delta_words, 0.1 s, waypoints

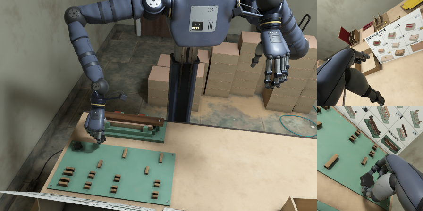R -221 835 756, -1 100 -1, -11 -1 -99, 19, tips 15 23 124, 15 69 125, 6 45 63, -10 42 56, -22 42 51. L 338 439 683, 0 100 0, -14 0 99, 96, tips 15 12 123, 21 -106 124, 4 -106 125, -13 -107 122, -28 -104 102. Base. Camera 902, 2 65 76, 100 -3 0

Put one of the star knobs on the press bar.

R right 21 up 20 away 7 tipaway 0 close 15t500509498i501490497m500500500r500500500l500500500 L up 1 B500500500
